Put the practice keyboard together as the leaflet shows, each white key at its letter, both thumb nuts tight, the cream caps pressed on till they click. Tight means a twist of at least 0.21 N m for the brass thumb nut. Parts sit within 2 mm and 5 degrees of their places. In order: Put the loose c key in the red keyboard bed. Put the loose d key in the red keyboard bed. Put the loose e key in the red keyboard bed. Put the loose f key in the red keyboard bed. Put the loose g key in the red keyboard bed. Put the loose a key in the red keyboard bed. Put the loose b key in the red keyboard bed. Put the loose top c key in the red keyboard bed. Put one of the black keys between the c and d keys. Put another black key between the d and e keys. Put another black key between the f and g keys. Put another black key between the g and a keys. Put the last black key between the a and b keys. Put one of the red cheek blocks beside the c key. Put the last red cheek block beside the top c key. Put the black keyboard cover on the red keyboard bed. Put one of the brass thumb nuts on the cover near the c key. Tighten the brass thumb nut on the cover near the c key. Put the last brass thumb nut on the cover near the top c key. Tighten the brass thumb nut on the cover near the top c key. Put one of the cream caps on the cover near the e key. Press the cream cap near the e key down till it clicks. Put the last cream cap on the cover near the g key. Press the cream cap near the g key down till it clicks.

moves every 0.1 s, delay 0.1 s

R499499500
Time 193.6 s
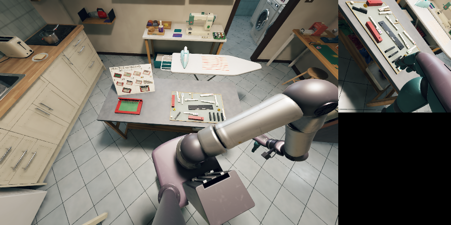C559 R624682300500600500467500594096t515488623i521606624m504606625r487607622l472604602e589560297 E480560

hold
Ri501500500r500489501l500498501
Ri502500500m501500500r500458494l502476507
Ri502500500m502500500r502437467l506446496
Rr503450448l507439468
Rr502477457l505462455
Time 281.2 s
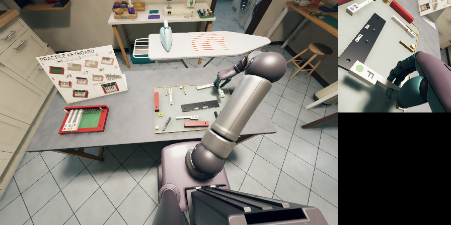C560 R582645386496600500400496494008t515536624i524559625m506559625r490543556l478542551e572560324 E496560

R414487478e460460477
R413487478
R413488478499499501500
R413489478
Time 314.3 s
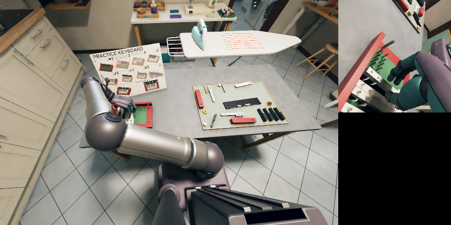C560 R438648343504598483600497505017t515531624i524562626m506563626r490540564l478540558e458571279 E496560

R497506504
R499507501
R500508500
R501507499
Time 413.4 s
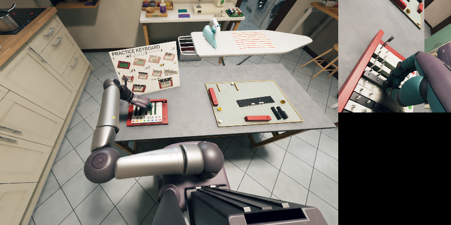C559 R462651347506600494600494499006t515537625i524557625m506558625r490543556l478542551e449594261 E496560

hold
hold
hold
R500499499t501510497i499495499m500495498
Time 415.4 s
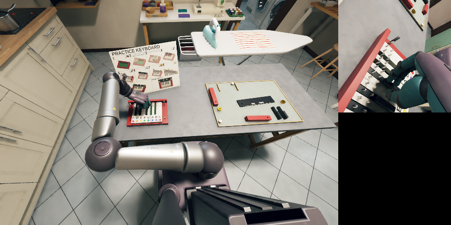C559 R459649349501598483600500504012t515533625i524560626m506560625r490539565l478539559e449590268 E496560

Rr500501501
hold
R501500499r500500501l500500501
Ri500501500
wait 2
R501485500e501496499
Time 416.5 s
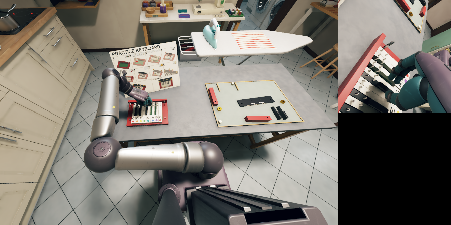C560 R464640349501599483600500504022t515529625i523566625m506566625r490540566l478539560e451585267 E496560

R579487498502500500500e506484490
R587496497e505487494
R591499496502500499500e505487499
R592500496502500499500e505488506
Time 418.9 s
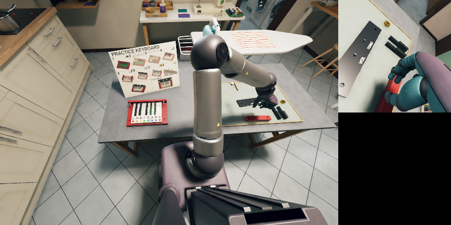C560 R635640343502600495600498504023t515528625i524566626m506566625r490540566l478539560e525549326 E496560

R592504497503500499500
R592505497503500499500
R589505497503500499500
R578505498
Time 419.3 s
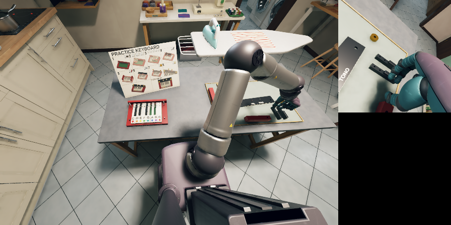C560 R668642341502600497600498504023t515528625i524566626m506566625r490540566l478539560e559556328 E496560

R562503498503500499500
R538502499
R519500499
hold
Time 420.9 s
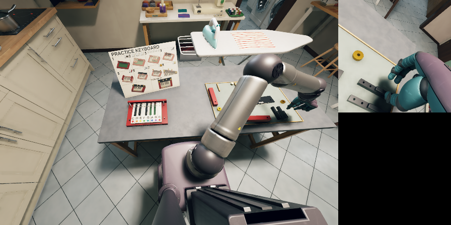C560 R684643341503600499600497504023t515528625i524566626m506566625r490540566l478539560e573562326 E496560

R500527494
R500527495
R499526497
R499522498t500507500i500494500m500495500
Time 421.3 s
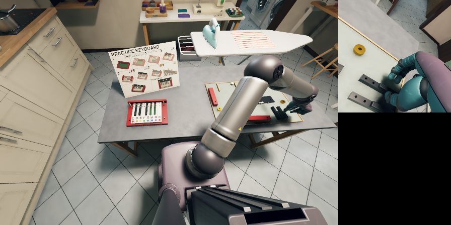C560 R684653340505600500600495504023t515528625i524566626m506566625r490540566l478539560e575565327 E496560

R499516499
R499509499t500507500i500494500m500495500
Rt500506500i500494500m500495500
Rt500505500i500494500m500495500
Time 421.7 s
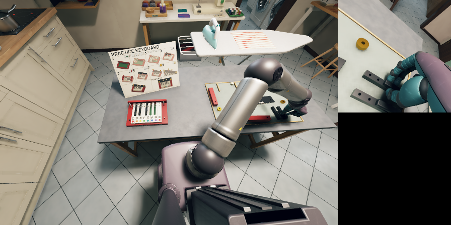C560 R684657339505600500600495504010t515535625i524560626m506561625r490540566l478539560e576566327 E496560

Rt500500499i500499500m500495500
Rt501505498i499497499m500498499l501500499
Rt501511496i499495498m500497498r500501498l501500498
Rt502516495i499493497m499496497r500500497l501500497
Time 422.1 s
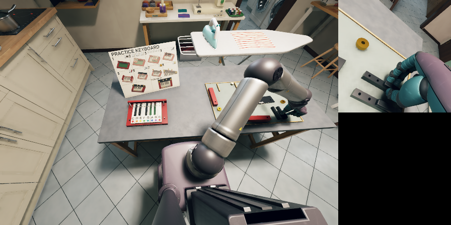C560 R684657339505600500600495504007t515536624i524557626m507558626r490540566l479539559e576566327 E496560

Rm499495497r500500497
R499497499r500500497l501500497
R499487499r500500497
R499475499i498493498r500500497l500500498
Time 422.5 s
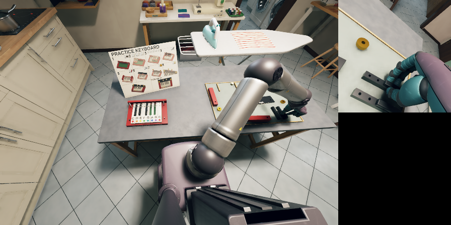C560 R684657339505600500600495504006t515537624i524557625m506558625r490540562l479539556e576566327 E496560

R500465499r500500497l500500498e490489498
R500463499
R500473500r500501497l500501498
hold
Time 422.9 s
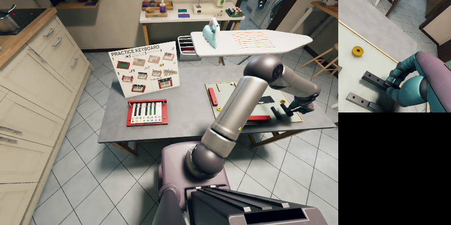C560 R685647339505600500600495504006t515537624i524558626m506558625r490540559l479540554e574563326 E496560

hold
R499498499t501513496r499501499l500501499
hold
hold
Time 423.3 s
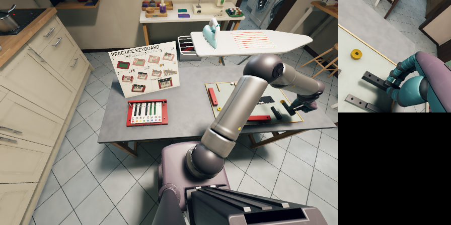C560 R685645340505600500600495504006t514537624i524557626m506558625r490541557l478541552e573562326 E496560

R485497499r500501499l500501499
R469495499
R446491500
R429488501
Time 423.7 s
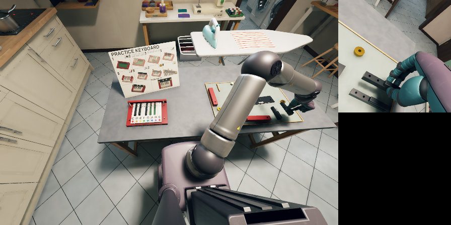C560 R677644340505600500600495504006t514537624i524557626m506559625r490542556l478542551e566558326 E496560

R418487501
R414487501
R413489500
R413489500
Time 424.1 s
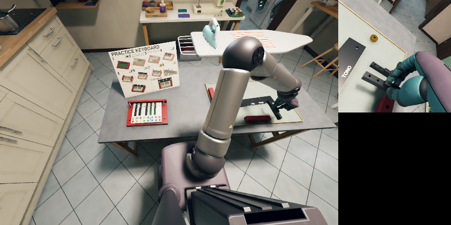C560 R650639341506600500600494504006t514537624i524557626m506559625r490542556l478542551e543548325 E496560

R413490500e417491487
R413491501499501501500e415498484
R413493501e414504480
R413493501e414509474
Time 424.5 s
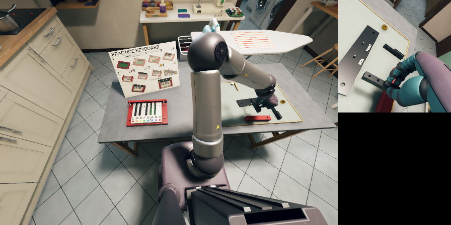C560 R625637342505600500600495504006t514537624i524557626m506559625r490542556l478542551e522545321 E496560

R413494500e414515469
R413495500e415522463
R413497501
R414497501
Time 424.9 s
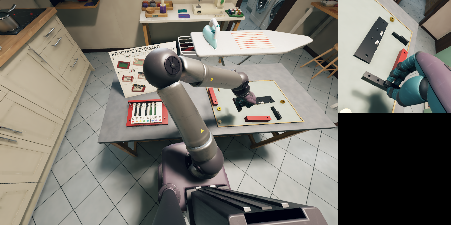C560 R593635343505600500600495503006t514537624i524557626m506559625r490542556l478542551e487551309 E496560

R414498501
R414498501
R413498501
R413498502
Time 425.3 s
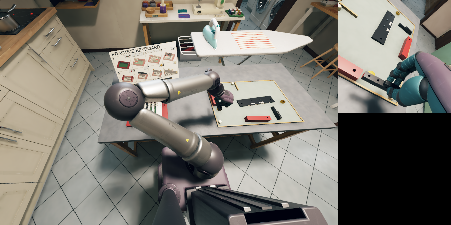C560 R565635344505600500600495503006t514537624i524557626m506559625r490542556l478542551e465564290 E496560

R413498502499501501500
R414499502
R413499502
R413499502
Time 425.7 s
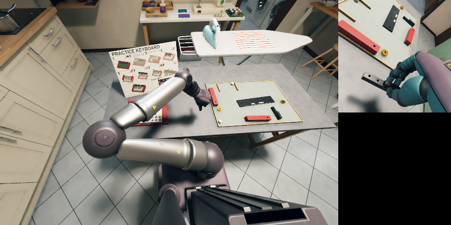C559 R536635345505600500600495502006t514537624i524557626m506559625r490542556l478542551e455575271 E496560

R413499502
R413499502e493524467
R412499502
R412499502i498492497r500501500
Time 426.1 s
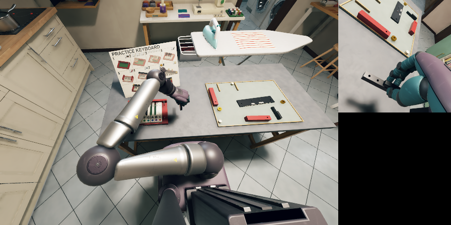C559 R508634346505600500600495502006t514537624i524557626m506559625r490542556l478542551e452583258 E496560

R412499502
R414500501e496514496
R422505501e495515502
R434511501500501501500
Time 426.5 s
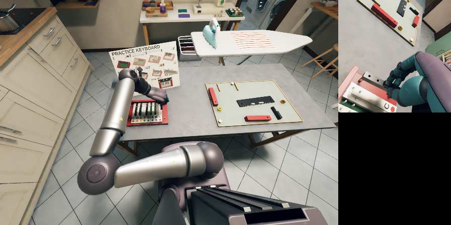C559 R480634347505600500600495502006t514537624i523557626m506558625r490543556l478542551e451588256 E496560

R456521500
R476526500
R491522500
hold
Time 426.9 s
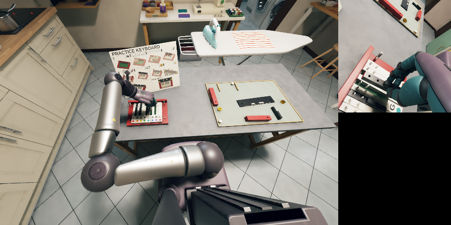C559 R469641348505600500600495501006t514537624i523557626m506558625r490543556l478542551e449592257 E496560

hold
hold
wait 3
R502500500
hold
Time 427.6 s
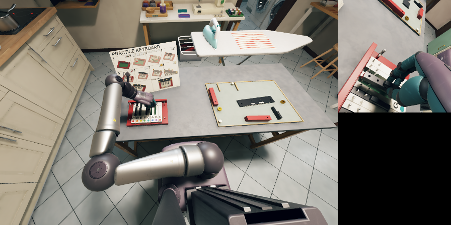C559 R468643348504600499600496502006t514537624i523557626m506558625r490543556l478542551e449593257 E496560

hold
hold
R502504499
R503507499500501500500
R503510499500502500500
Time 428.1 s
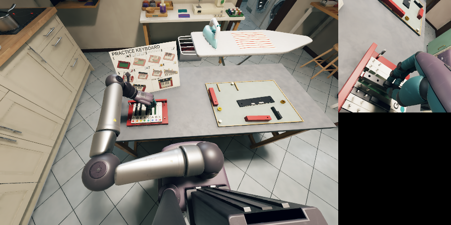C559 R469643348504600499600496501006t514537624i523557626m506558625r490543556l478542551e449593257 E496560

R503509500
R502507500
R501505500500501500500
R501504499
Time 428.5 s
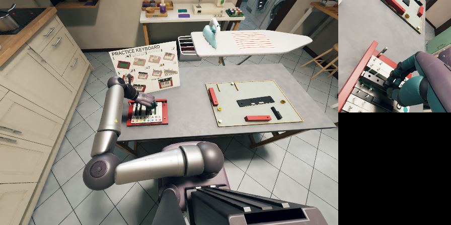C559 R469646348504600499600496500006t514537624i523557626m506558625r490543556l478542551e449594257 E496560

R501504499
hold
hold
hold
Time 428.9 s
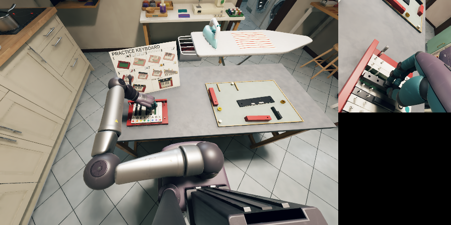C559 R469648348504600499600496499006t514537624i523557626m506559625r490543556l478542551e449595258 E496560

hold
R500501500500501499500
R500502500499503498500
R499504500499503498500
R500505500499503498500
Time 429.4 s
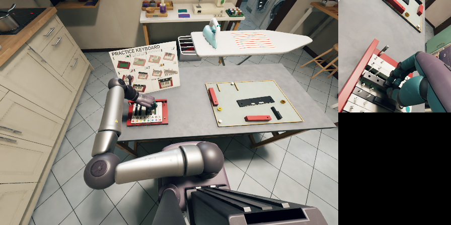C559 R469648348506600499600494498006t514537624i523557626m506559625r490543556l478542551e448596259 E496560

R500506499
R501507499e498509502
R501507499
R501508499
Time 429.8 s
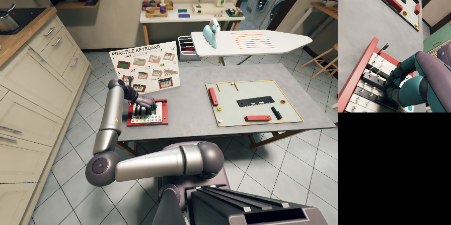C559 R469650348507600498600493496006t514537624i523557626m506559625r490543556l478542551e448597259 E496560

R501505499501500500500
R501503499
hold
hold
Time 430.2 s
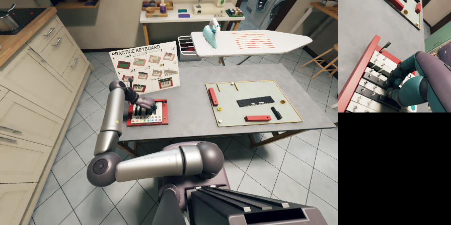C559 R469652348507600498600493496006t514537624i523557626m506559625r490543556l478542551e448599259 E496560

R500499499500498500500t502510497i499494498m500496499
R499499499499496500500t501503499i500498499m500499499
Rt500499500i500501500m500501500
R500498500t500497500i500503500m500503500
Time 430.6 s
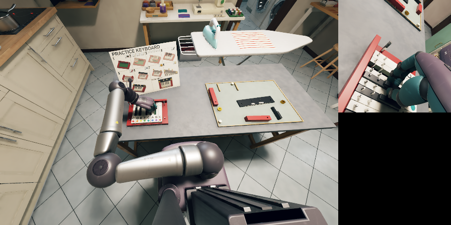C559 R469652348507600498600492499008t514536625i524558626m506560625r490543556l478542551e448599258 E496560

R501494500
R501490500
R501486500t500498500m500499500
R501486500r500498503l501498502
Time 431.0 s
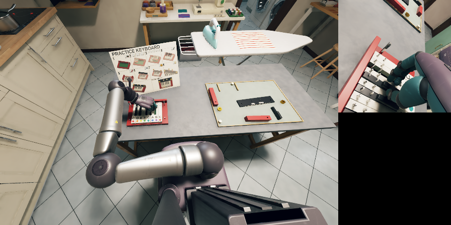C559 R469650348507600498600493499012t514534625i523560626m506562625r490543556l478542551e448598258 E496560

R498490502496499502500r500497504l500499503
R496495504491497504500t501500500r500498506l501498506
R494499507488496505500l500499504
R494501507487496506500
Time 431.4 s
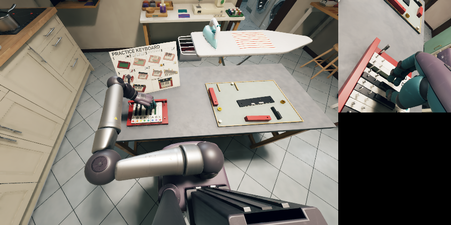C559 R467648349504599491600496502013t515533625i523560626m506560625r490540562l479540556e449594262 E496560

R495502505r500500502l500500502
R498503502495499503500r500500502
R500505500r500500502
R501506499499500500500r500500502l500500501
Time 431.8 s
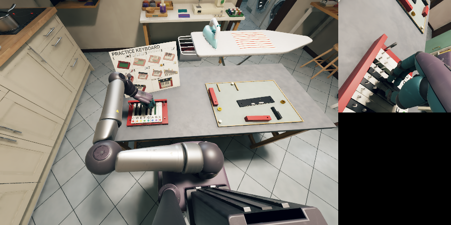C560 R466649350501599483600500504013t515533625i523560626m506560625r490540564l478540558e449591267 E496560

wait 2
Rl501500501
hold
Rl501499501
Ri501500500
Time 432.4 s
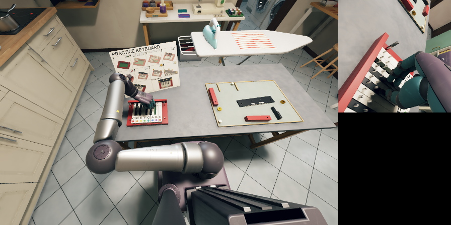C559 R466650350501598482600499504013t515533625i523560626m506560625r490540566l479539560e449592267 E496560

R501493500
R501479500e502493500
R512467500t500495500i500506500m500505500e504487498
R530463499501500500500e505483495
R553471498e506482493
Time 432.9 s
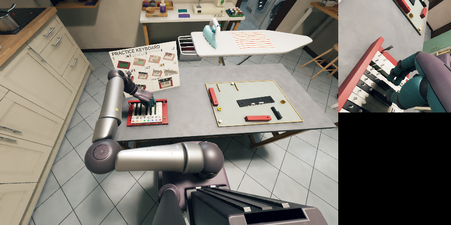C560 R469642350501598483600500504020t515529625i524564626m506564625r490540566l479539560e450588267 E496560

R572482497502500500500m500502500e505484493
R584493496502500500500e505486497
R588498496e504488502
R590500496502500499500e504489509
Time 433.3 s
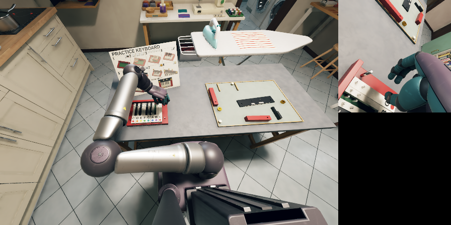C559 R490638349501599484600500504023t515528625i524566626m506566625r490540566l479539560e451584265 E496560

R591500496503500499500e505488517
R591500495e505487523
R591501495503500499500
R591501496
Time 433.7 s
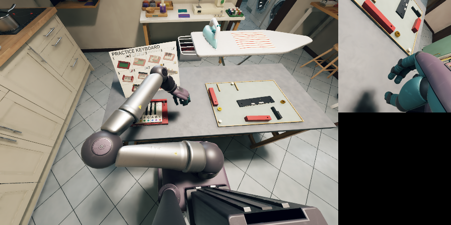C559 R519638348501599486600500504023t515528625i524566626m506566625r490540566l479539560e453579270 E496560

R591501496503500499500
R592500496
R591500496503500498500
R591500496503500498500
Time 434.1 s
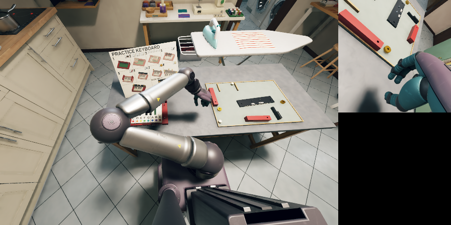C560 R549638346501599488600500504023t515528625i524566626m506566625r490540566l479539560e458572284 E496560

R591501496
R592501496503500499500
R592501496503500499500
R592501496
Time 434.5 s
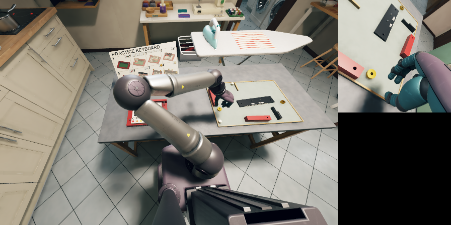C560 R581639344501600491600499504023t515528625i524566626m506566625r490540566l479539560e478559308 E496560

R591501497503500498500e577478548
R591502497503500498500e581482542
R592503497e585486535
R592503497503500499500e589489528
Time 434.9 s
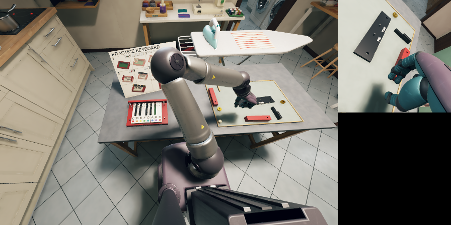C560 R611640343502600493600498504023t515528625i524566626m506566625r490540566l479539560e504551322 E496560

R592504496503500499500
R592504496504500499500
R592504496
R591504497503500499500
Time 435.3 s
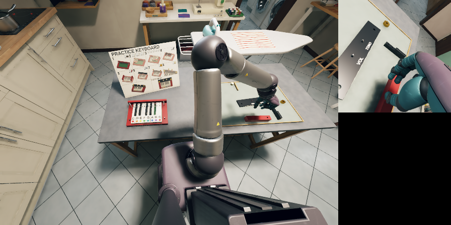C560 R636641342502600495600498504023t515528625i524566626m506566625r490540566l479539560e526550327 E496560

R591505497503501499500
R583505497503501499500
R571504497503500499500
R550503498
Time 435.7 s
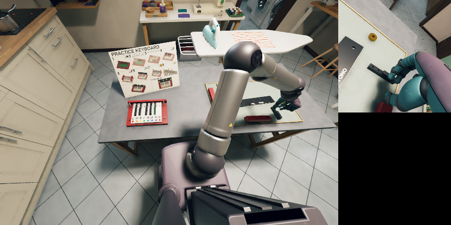C560 R667643340503600497600498504023t515528625i524566626m506566625r490540566l479539560e558556329 E496560

R528501499502500499500
hold
hold
hold
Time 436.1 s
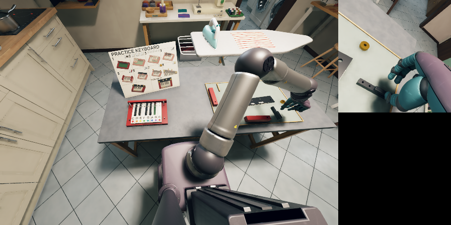C560 R674643340503600499600497504023t515528625i524566626m506566625r490540566l479539560e564559328 E496560

hold
hold
hold
R499499499
R498499499
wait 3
